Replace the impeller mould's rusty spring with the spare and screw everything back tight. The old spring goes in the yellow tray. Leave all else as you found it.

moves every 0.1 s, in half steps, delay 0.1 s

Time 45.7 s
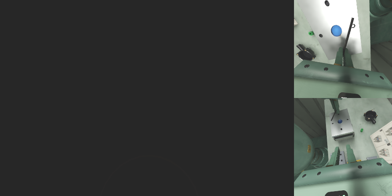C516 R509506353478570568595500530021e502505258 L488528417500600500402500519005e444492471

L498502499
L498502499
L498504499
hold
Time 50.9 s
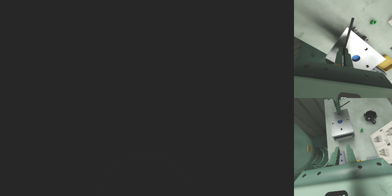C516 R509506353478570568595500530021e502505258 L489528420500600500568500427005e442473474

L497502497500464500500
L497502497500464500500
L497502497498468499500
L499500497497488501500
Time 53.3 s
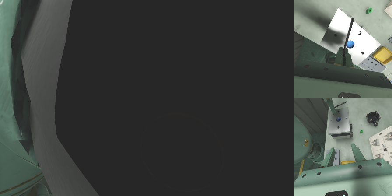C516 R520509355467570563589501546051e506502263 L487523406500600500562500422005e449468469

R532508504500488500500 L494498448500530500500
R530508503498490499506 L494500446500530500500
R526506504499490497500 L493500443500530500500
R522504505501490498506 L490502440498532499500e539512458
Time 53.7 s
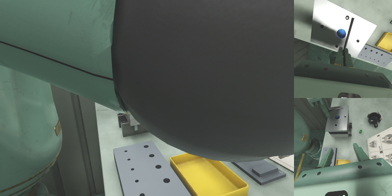C516 R528511356461571559583500555063e509497269 L485523392500600501540500408005e459468460

R518502504500492500500 L491504436498530499500
R516502501500494500500 L494504435500530500500
L494504435500530500500
L492508439500528500500e531518449
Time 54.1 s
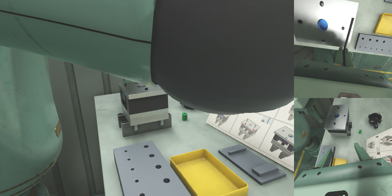C516 R532511356458570557581500559069e511496272 L484524380500600500520500402005e466470451

L494510441498528499500
L495512444498528499500
L498518447500526500500
L499524451500524500500
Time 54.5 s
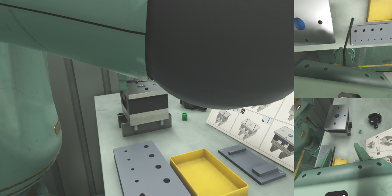C516 R532511356458570557581500559069e511495272 L483527366500600500496500400005e474474437

R500498500 L499532456498522499500
L501542458498520499500e512548462
L501548463498516499500
L502550467501510498500
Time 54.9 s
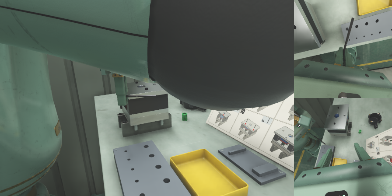C516 R532511356458570557581500559069e511495272 L483535357499600500482500402005e476481430

L502546473
L502544480498502499500e495544482
L503542484
L502542486
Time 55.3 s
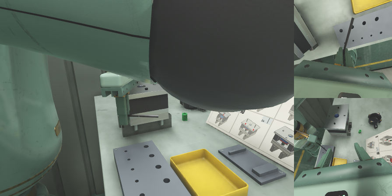C516 R532511356458570557581500559069e511495272 L484545352499600500479500402005e476490424

L501538490501500498500
L498534493
L497530495
L499526497
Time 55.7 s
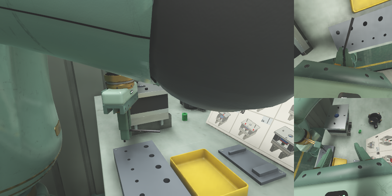C516 R532511356458570557581500559069e511495272 L484554350500600500479500402005e475497422

L501522498e492524498
L498516499
hold
hold
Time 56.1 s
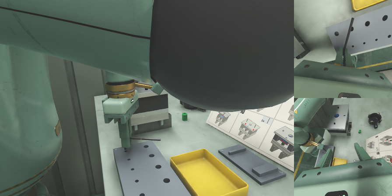C516 R532511356458570557581500559069e511495272 L484558349500600500479500402005e474501421

L500500500
hold
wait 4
R497498501
hold
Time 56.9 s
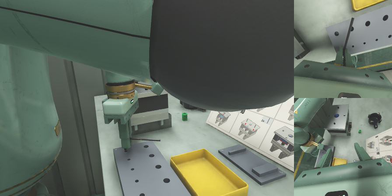C516 R532511356458570557581500559069e511495272 L484558349500600500479500402005e474502421

hold
hold
L499502502
L499504502
L497506501
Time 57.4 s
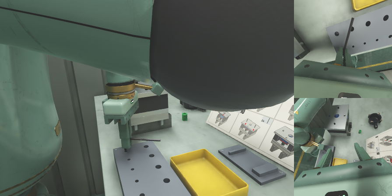C516 R532511357458570557581500559069e511495272 L484559350500600500479500402005e474502421

L498508499
L500508500
L500506500
L498506499
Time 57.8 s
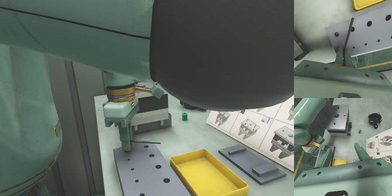C516 R532511357458570557581500559069e511495272 L484560350500600500479500402005e473503421

L498508499
hold
hold
hold
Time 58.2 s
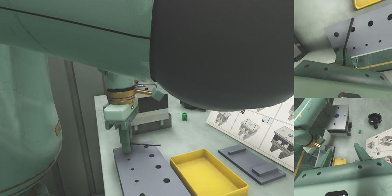C516 R532511357458570557581500559069e511495272 L484562350500600500479500402005e473504421

L500498500500500500514
L500498500500500500505
hold
hold
hold
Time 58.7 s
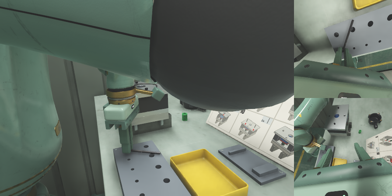C516 R532511357458570557581500559069e511495272 L484562350500600500479500402009e473504421

hold
L497496501500500500503
L497490501500500500507
L499486502
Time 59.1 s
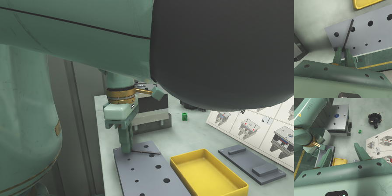C516 R532511357458570557581500559069e511495272 L484561350500600500479500402016e473504421

L498482499500500500503
L498482499
L498482499500500500503
L498484499
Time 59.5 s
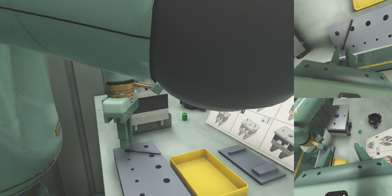C516 R532511357458570557581500559069e511495272 L484557350500600500479500402022e474501422

L498488499
L500494500
hold
L500498500
hold
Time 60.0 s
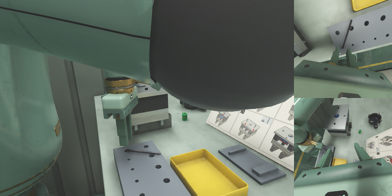C516 R532511357458570557581500559069e511495272 L484555350500600500479500402022e474499422

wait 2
L498496499
L498490499500502500500
L500486500500508500500
L499484502500516500500
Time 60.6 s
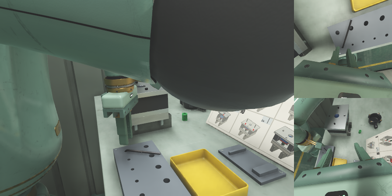C516 R532511357458570557581500559069e511495272 L484554350500600500478500402022e475498422

L499480502500522500500
L499478502500524500500e502496501
L499476502500524500500
L499474504500526500500
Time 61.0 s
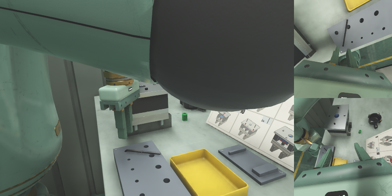C516 R532511357458570557581500559069e511495272 L484550350500600500464500407022e475496422

L501472504500528500500
L499474504500530500500
L498472506500530500500
L499472508500532500500
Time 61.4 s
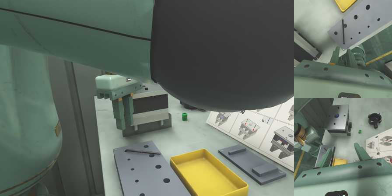C516 R532511357458570557581500559069e511495272 L484544351500600500443500418022e476493423

L499472508500532500500e501494504
L499472508502534501500
L501472511502534501500
L502470513500534500503
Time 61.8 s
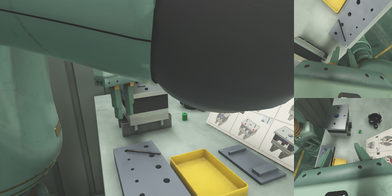C516 R532511357458570557581500559069e511496272 L484539353500600500426500433022e476491424

L502470520500536500500
L503472524500536500500e494494519
L504470527500536500496
L504472528500536500500
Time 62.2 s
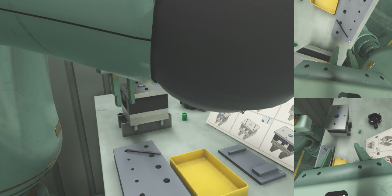C516 R532511357458570557581500559069e511495272 L485532357500600500411500455025e476489428

L507474532500538500500
L510476535500538500500e493500523
L508480534503536499500
L509486532503536499500
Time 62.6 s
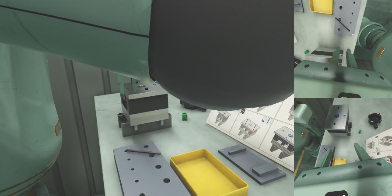C516 R532511357458570557581500559069e511495272 L487526365500600499401500486021e473488435

L511492531500536500500
L511498531500536500500
L513500531500536500500
L515498532502536501500e489504522
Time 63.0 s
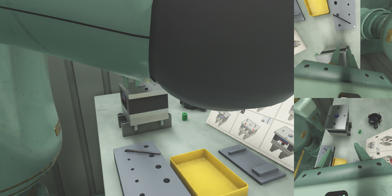C516 R532511357458570557581500559069e511495272 L490524372500600500401500514021e471490439

L516498535502534501500e490496526
L516500535500534500500e488496525
L515502532500534500500
L514500530501532498500e490502518
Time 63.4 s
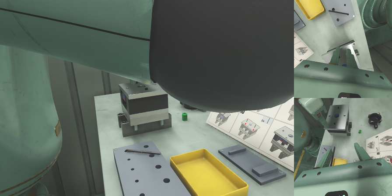C516 R532511357458570557581500559069e511495272 L493524379500600500408500540021e468490444

L513502525501530498500
L512502521500530500500e492502512
L509502518500528500500
L505502516500526500500e494496513
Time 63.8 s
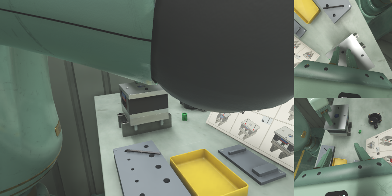C516 R532511357458570557581500559069e511495272 L496525384500600500419500558021e467491447

L504506514500526500500
L505510512501524498500
L504512508501522498500
L501514504500518500500
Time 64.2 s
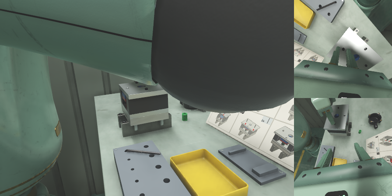C516 R532511357458570557581500559069e511496272 L497526387500600500432500573021e465492449

L501514504500510500500
L501510504500504500500
L501504503
hold
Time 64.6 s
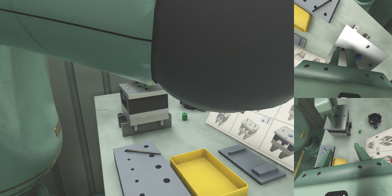C516 R532511357458570557581500559069e511496272 L498529388500600500439500579021e464496449

L498500499
hold
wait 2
L498500499500500500503
L498502499500500500496
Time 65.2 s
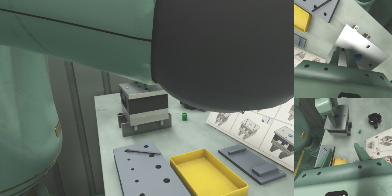C516 R532511357458570557581500559069e511496272 L498530388500600500439500579021e464496449

L498506499
L498508499
L498506499
L498504499
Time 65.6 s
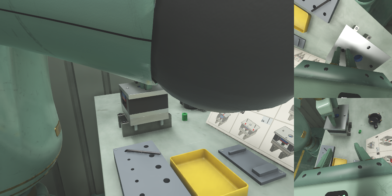C516 R532511357458570557581500559069e511496272 L498531388500600500439500579017e464498449

hold
L498498499500500500503
hold
L500500500500500500497
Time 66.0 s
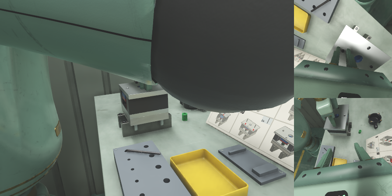C516 R532511357458570557581500559069e511496272 L497531388500600500439500579020e464498449

L500500500
hold
hold
hold
L498498499501500498484
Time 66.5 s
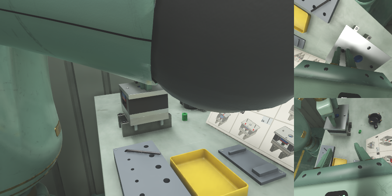C516 R532511357458570557581500559069e511496272 L497532388500600500439500579016e464498449

hold
L498498499500500500500
hold
hold
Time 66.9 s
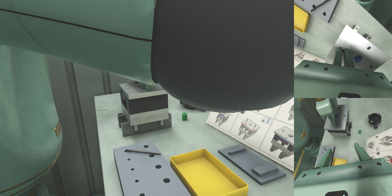C516 R532511357458570557581500559069e511496272 L497532388500600500439500579009e464498449

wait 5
L498498499500480500500
L498498499500456500500
L498498499500432500500e502478507
L498498499500412500500
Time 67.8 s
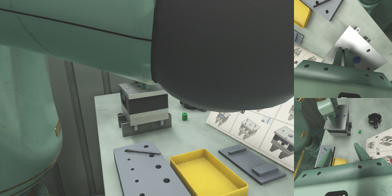C516 R532511357458570557581500559069e511496272 L498532388500600500427500568009e464496449

L496498499500404500500
L496498499499404502500e502466507
L496498499499404502500
L496498499499404502500
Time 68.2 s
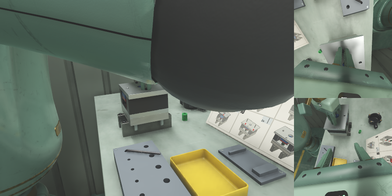C516 R532511357458570557581500559069e511495272 L498532388500600500400500496009e464487452

L496498499499404502500e503468503
L494498498499404502500
L494498498499404502500
L494498498499404502500e502468501
